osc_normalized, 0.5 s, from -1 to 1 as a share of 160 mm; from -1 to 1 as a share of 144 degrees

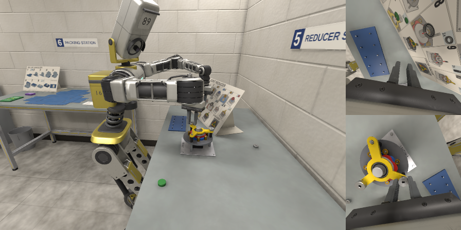R 376 -48 115, 0 0 -100, -88 48 0, 25. L 460 161 148, 0 0 -100, 88 -48 0, 18. Base. Camera 275 -854 485, 0 93 -38, 100 0 1

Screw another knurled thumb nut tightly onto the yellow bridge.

[0.002, -0.001, 0.001, -0.004, -0.001, -0.439, 0.82, 0.000, 0.000, 0.000, 0.000, 0.000, 0.000, 0.66, 0.000, 0.000, 0.000]
